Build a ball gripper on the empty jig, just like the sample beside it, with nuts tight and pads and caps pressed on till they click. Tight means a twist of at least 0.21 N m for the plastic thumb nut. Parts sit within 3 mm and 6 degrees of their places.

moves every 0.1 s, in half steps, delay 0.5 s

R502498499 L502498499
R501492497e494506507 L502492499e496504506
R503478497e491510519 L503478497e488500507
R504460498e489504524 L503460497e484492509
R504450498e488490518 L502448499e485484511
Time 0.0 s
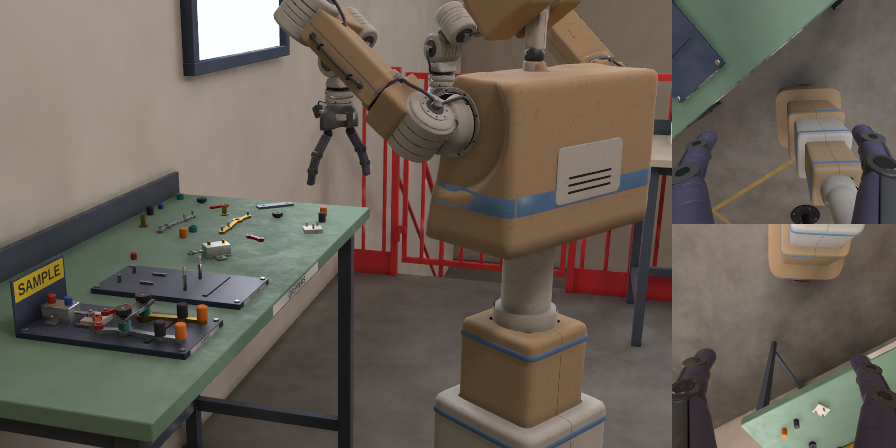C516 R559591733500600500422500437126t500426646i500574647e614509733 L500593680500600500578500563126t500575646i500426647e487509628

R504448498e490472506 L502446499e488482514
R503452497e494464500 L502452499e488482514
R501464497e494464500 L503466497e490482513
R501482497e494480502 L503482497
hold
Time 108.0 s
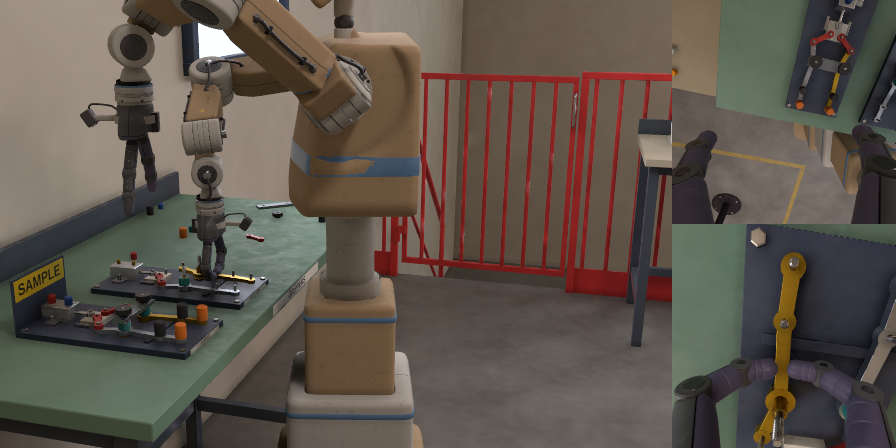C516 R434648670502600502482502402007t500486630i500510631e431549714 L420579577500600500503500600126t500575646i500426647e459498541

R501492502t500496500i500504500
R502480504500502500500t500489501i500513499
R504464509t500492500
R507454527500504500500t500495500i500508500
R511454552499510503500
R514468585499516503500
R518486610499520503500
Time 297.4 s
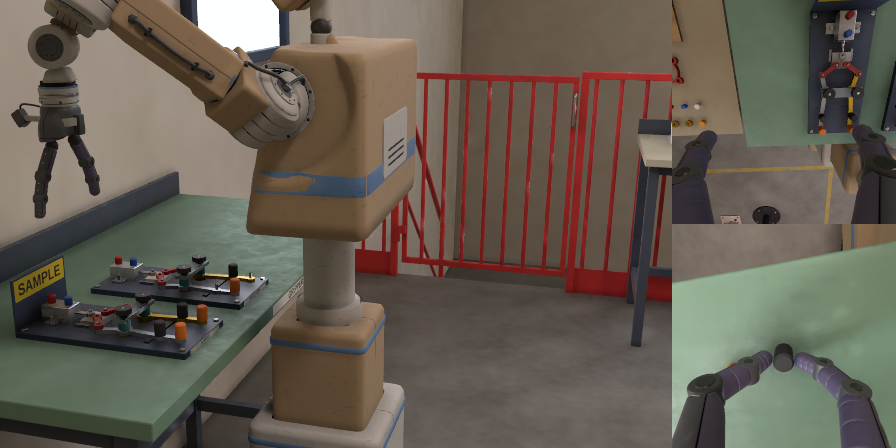C516 R489646797500600500453500412018t500482646i500517647e520546764 L393579571500600500528500596126t500575646i500426647e422498525

R500476494
R496456484
R486434462
R476422437
R466434408
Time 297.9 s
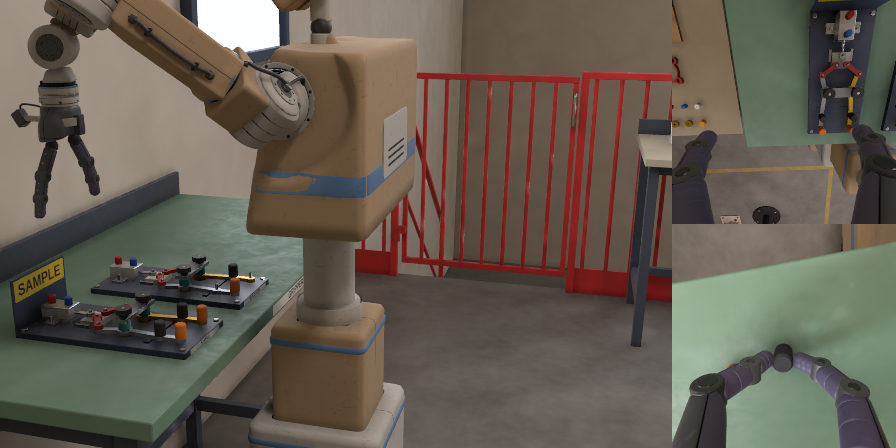C516 R489646797500600500453500412016t500482646i500515646e520546764 L393579571500600500528500596126t500575646i500426647e422498525

R461462391
R455482378
R455492376498498501500
R452496370
R455498371
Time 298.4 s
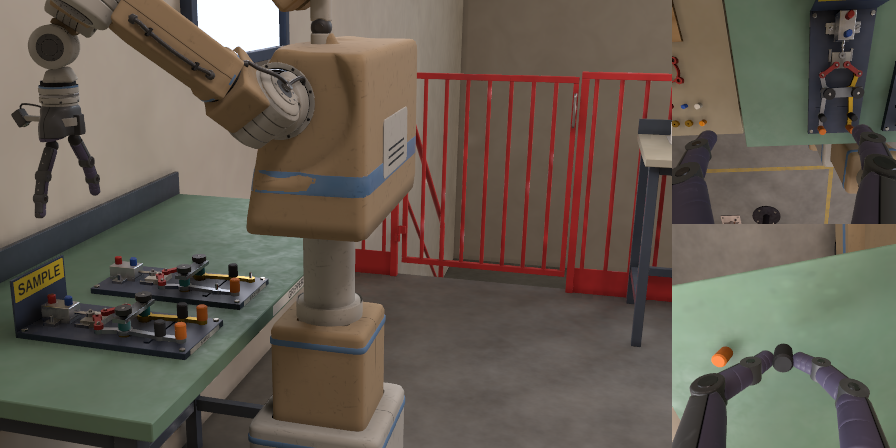C516 R484632785500600501453501412016t500483646i500515646e528544762 L393579570500600500528500596126t500575646i500426647e422498525

R457498371497498499500e416486511
R457498373e396484507
R457498371e379484496
R458500368496498500500e365486483
R460498367e354480468
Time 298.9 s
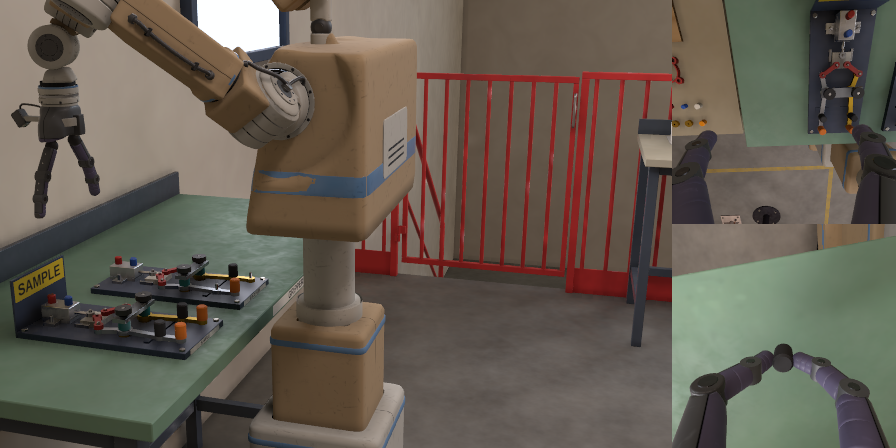C516 R472630755499600502454501411016t500483646i500515646e520543763 L393579571500600500528500596126t500575646i500426647e422498525

R463498370e348480447
R462498373
R460498369497498499500e356490411
R463498370e368482393
R465498374
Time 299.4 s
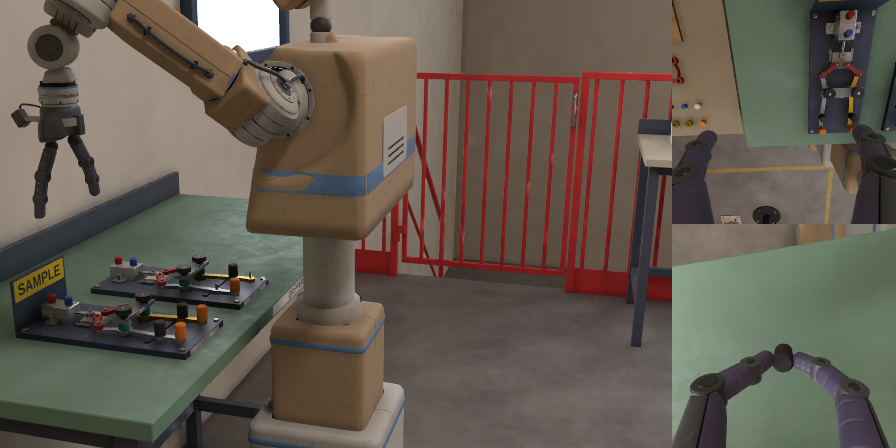C516 R460630723499600501455501411016t500483646i500515646e489539761 L393579571500600500528500596126t500575646i500426647e422497525

R465496376498498501500
R467498375
R465498376
R467502375e454506380
R472512386
